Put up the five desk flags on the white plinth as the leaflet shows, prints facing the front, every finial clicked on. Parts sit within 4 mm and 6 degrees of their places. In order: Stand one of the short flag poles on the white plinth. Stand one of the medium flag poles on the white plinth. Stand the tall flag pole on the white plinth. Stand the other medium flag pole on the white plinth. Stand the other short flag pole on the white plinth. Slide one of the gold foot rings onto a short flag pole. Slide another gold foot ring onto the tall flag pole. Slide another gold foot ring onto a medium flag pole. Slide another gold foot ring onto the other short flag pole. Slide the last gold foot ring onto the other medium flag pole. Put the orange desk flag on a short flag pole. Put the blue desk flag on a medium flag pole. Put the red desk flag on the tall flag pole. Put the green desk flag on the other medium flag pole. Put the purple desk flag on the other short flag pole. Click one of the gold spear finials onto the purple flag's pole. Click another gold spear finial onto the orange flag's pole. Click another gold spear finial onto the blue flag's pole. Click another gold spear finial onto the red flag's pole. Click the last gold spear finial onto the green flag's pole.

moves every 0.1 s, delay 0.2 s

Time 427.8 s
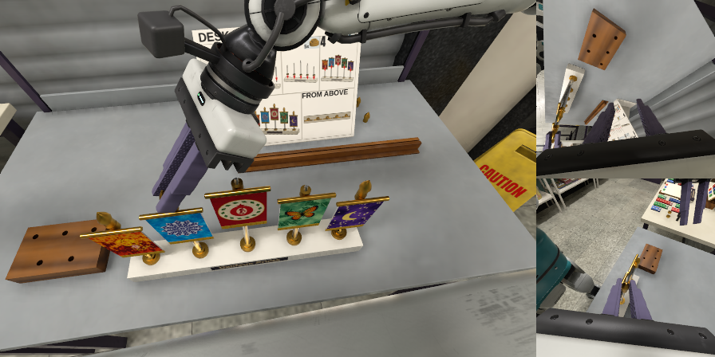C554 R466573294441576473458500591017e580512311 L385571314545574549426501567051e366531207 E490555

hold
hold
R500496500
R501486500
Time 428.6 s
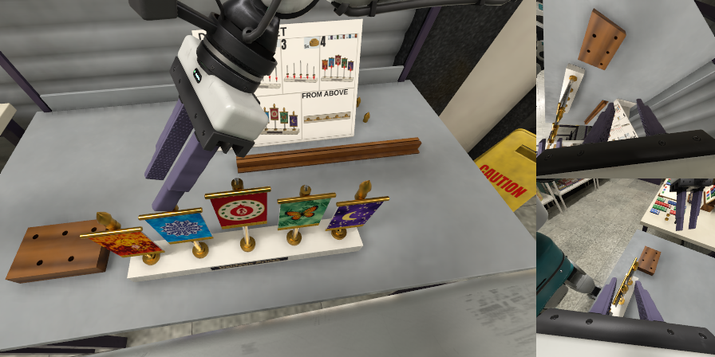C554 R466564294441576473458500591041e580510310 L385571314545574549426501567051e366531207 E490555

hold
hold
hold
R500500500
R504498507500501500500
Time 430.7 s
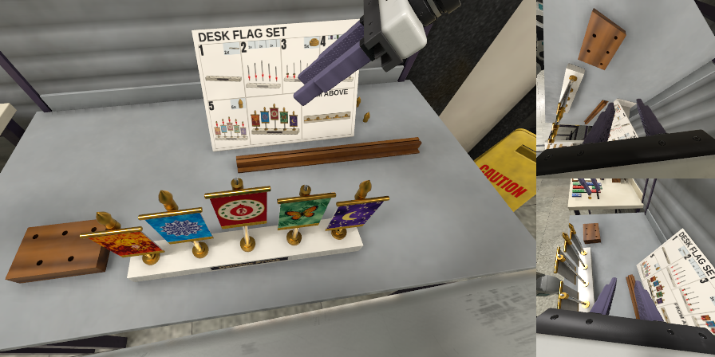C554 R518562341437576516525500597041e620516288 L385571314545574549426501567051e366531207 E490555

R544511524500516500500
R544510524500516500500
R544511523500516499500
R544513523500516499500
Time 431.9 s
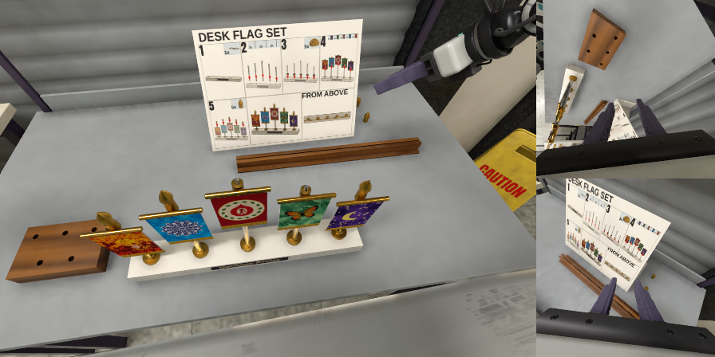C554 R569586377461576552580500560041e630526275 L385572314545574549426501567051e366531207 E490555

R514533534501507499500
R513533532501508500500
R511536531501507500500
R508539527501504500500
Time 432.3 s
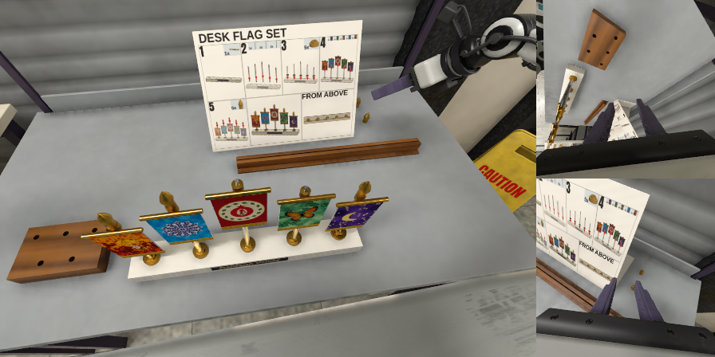C554 R577601391467577555586500551041e624528285 L385572314545574549426501567051e366531207 E490555

R504537519
R500531512
R498523507
R498514505
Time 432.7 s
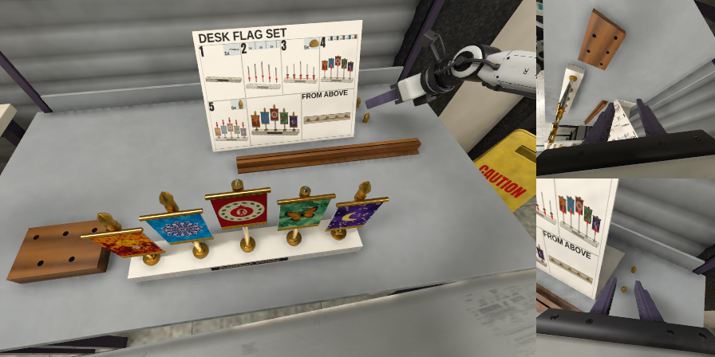C554 R580617401470576557588500547041e615537294 L385572314545574549426501567051e366531207 E490555

R499506503
hold
hold
hold
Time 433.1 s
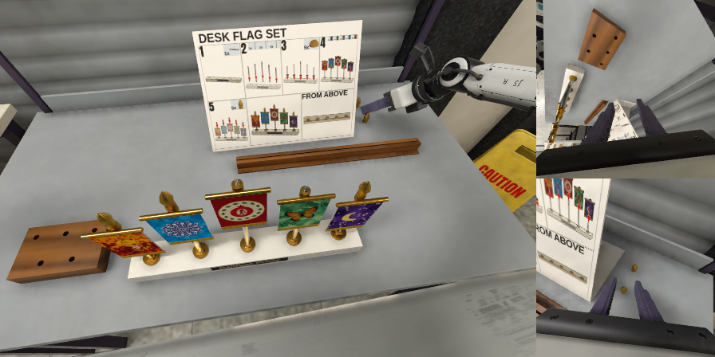C554 R579623403470576558588499547041e612542297 L385572314545574549426501567051e366531207 E490555

R500502500
R500504500
R499505500
R499505500
R500505500
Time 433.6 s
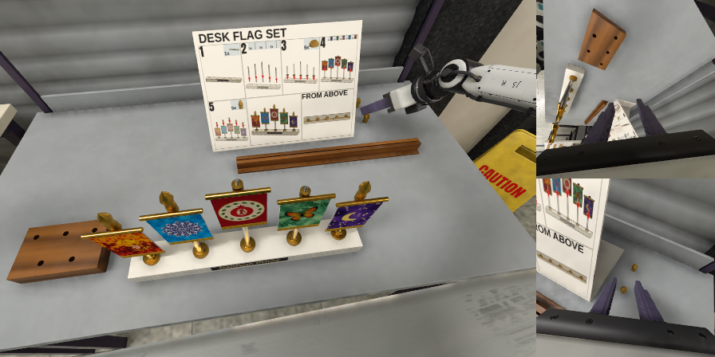C554 R579624403470576558588499547041e612542297 L385572314545574549426501567051e366531207 E490555

R500505500
R499506500
R499506500
R500506500
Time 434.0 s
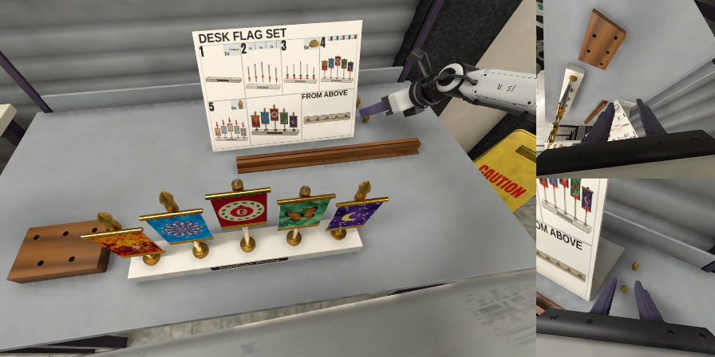C554 R579626403470576558588499547041e611544297 L385572314545574549426501567051e366531207 E490555

R500505500
R500505500
R500505500
R499506500
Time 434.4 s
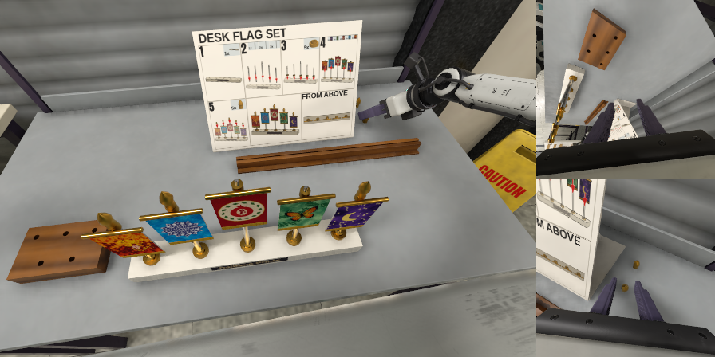C554 R579628403470576558588499547041e610545297 L385572314545574549426501567051e366531207 E490555

R499506500
R499506500
R499505500
R499505500
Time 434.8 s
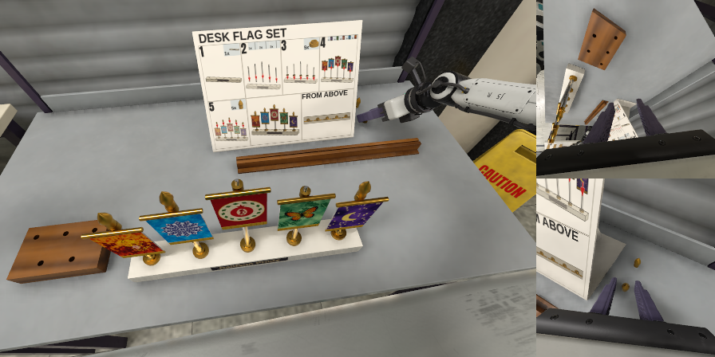C554 R579631403470576558588499547041e609547298 L385572314545574549426501567051e366531207 E490555

hold
hold
hold
R502500501500501500487
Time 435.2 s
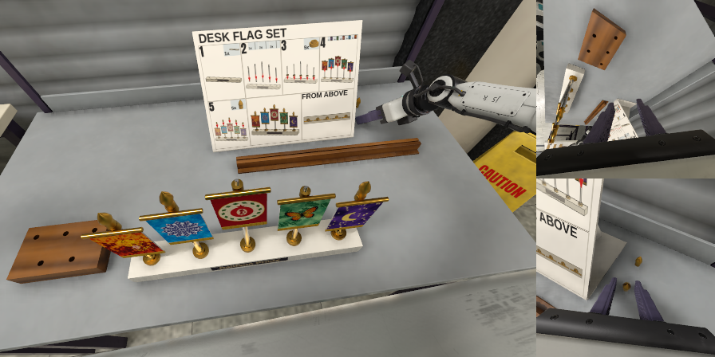C554 R578633403470576558588499547041e608548298 L385572314545574549426501567051e366531207 E490555

R503500501
hold
hold
hold
hold
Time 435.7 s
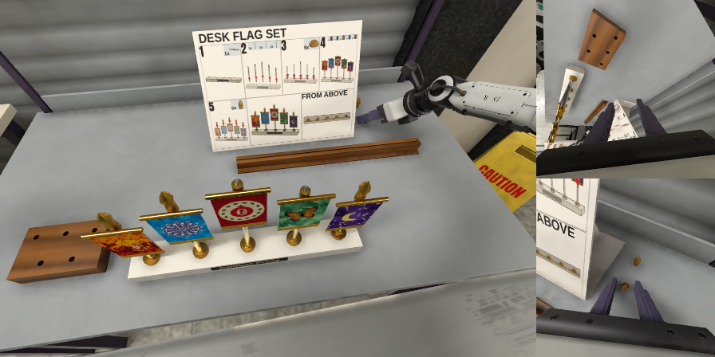C554 R579633404471576558589499546031e608548298 L385572314545574549426501567051e366531207 E490555

hold
hold
R500500500500500500472
hold
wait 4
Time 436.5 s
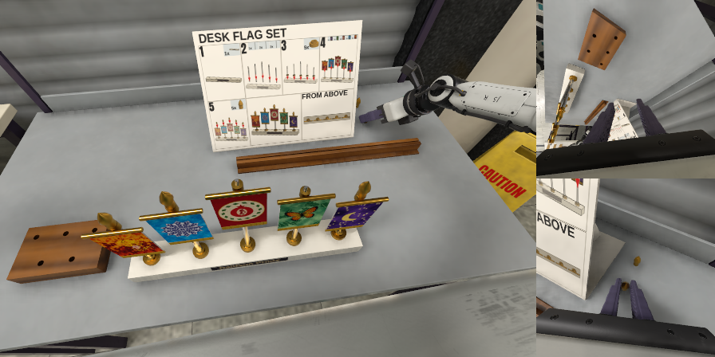C554 R579633404471576558589499546018e608548298 L385572314545574549426501567051e366531207 E490555

R500497500
R500490499
R501482498
R501475497e509480498
R501478497
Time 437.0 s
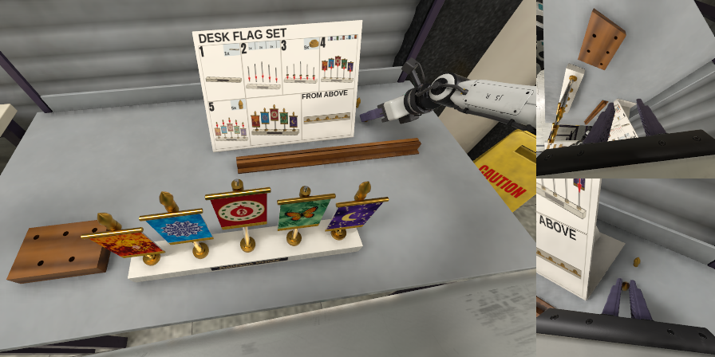C554 R579631403471576558589499546017e609547297 L385572314545574549426501567051e366531207 E490555

R500490498
R500499499
hold
hold
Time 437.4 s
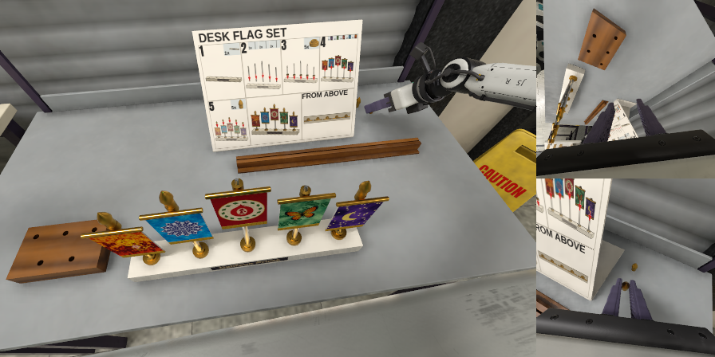C554 R580622402471576558589499546017e613540296 L385572314545574549426501567051e366531207 E490555

R500481489500498500500
R500462479500496500500
R500454473499495500500
R497455472499494500500
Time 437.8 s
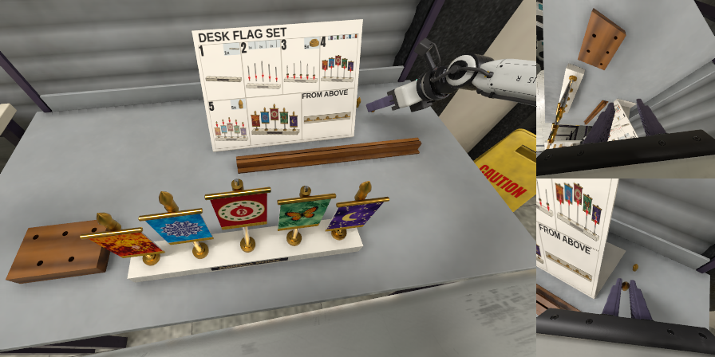C554 R580617399470576558588499547017e615538294 L385572314545574549426501567051e366531207 E490555

R488459471499491500500
R479464470499488500500
R473467470499486500500
R471468469500484501500
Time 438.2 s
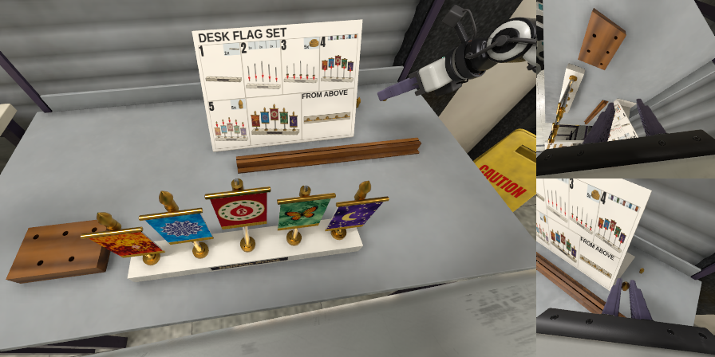C554 R576598387464576554582499557017e625529283 L385572314545574549426501567051e366531207 E490555

R472467468500484501500
R474467467499484500500
R473468468499484500500
R472470469500483500500
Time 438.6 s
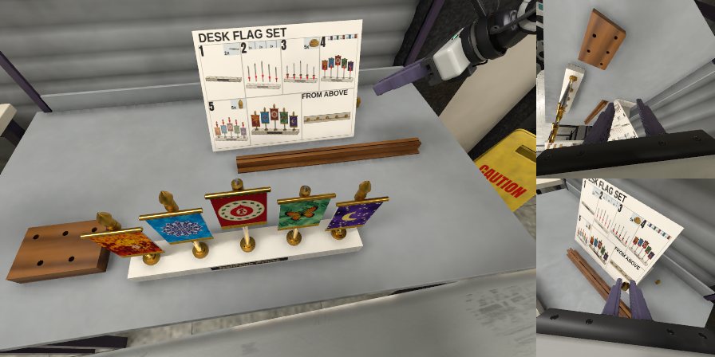C554 R564583373453576544567499574017e629527277 L385572314545574549426501567051e366531207 E490555

R470471466500483500500e500492498
R467473464499483501500e498491501
R465476467499483501500
R465480470499483500500
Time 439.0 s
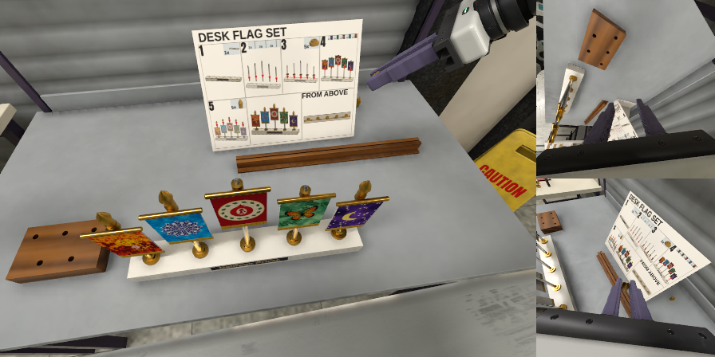C554 R551570359444576531547499588017e630524275 L385571314545574549426501567051e366531207 E490555

R465483471500483500500
R463486472500483500500
R462488470500483500500
R462489469500483501500
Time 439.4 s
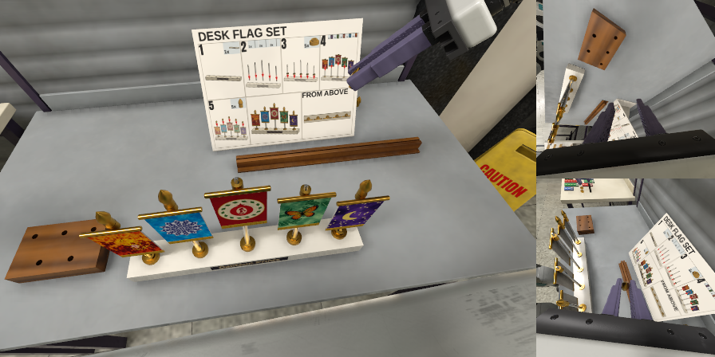C554 R536561345438577516523499597017e627520278 L385571314545574549426501567051e366531207 E490555

R460489467499483501500e484488517
R459489467499483500500
R459488469500484500500
R459487471500484501500
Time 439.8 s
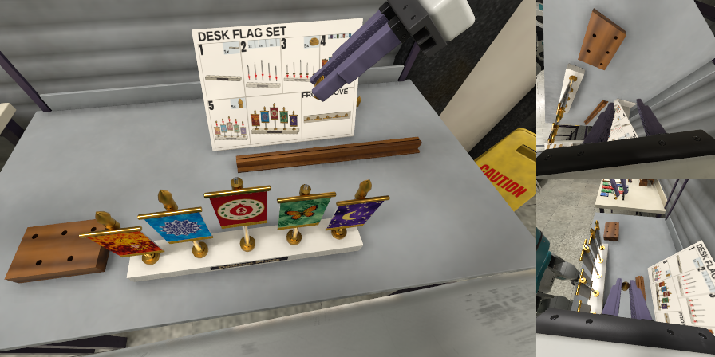C554 R518556331436577498497500600017e621516286 L385571314545574549426501567051e366531207 E490555

R462487470500484501500
R464488469500484500500e472488519
R466490468500485500500e472488517
R469494467500487501500e474491514
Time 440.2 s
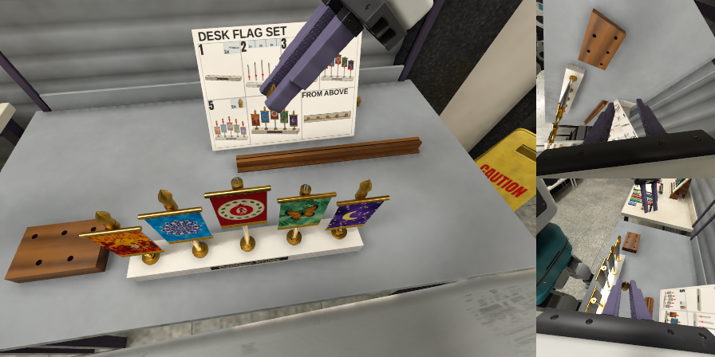C554 R500550317438577483472499596017e610511295 L385571314545574549426501567051e366531207 E490555

R479502463499492501500e488496506
R490509461e500498499
R497514475500499501500
R499517492
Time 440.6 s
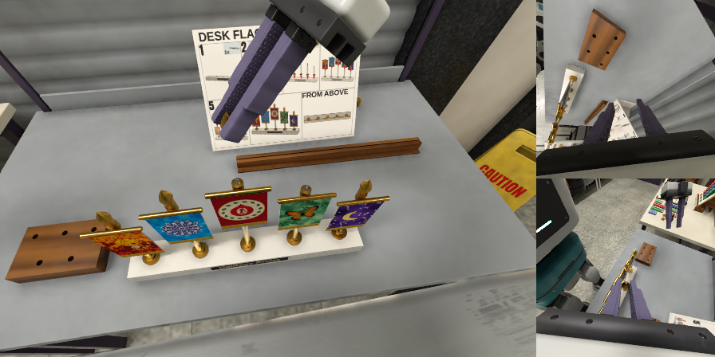C554 R489550302442577473457500590017e600507301 L386571314545574549426501567051e366531207 E490555

R499515499
R500510500
R500504500
R500501500
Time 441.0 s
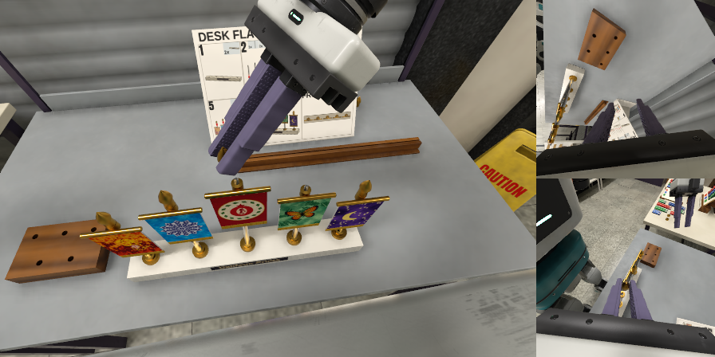C554 R488556297442576472456500590017e601509301 L385571314545574549426501567051e366531207 E490555

hold
hold
R502502500
R504503500
R505504499
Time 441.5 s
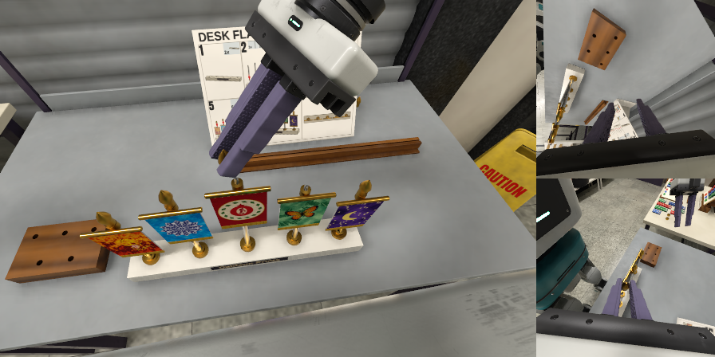C554 R488557297442576472456499590017e601509301 L385571314545574549426501567051e366531207 E490555

R505504499
R503505499
R501507499
R500506500
